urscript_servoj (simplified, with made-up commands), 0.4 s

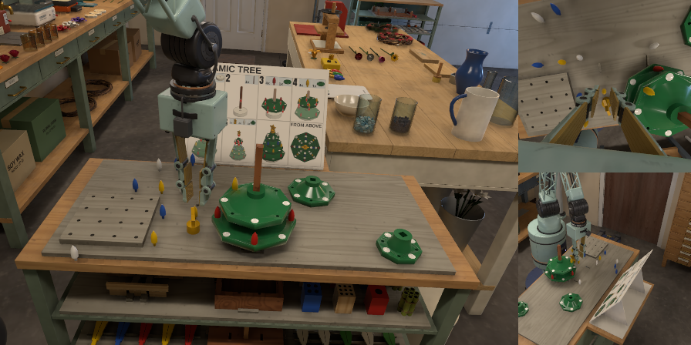R joints 32 14 129 0 37 -15, 474 -279 87, 0 0 -100, -29 -96 0, 28. Torso joints 5. Camera -282 -390 613, 85 -3 -52, 0 -100 6
servoj([0.5591, 0.2465, 2.2432, -0.0027, 0.6482, -0.2609])
rq_move(214)
set_torso([0.005])

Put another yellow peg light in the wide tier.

servoj([0.5582, 0.2550, 2.2478, -0.0041, 0.6363, -0.2535])
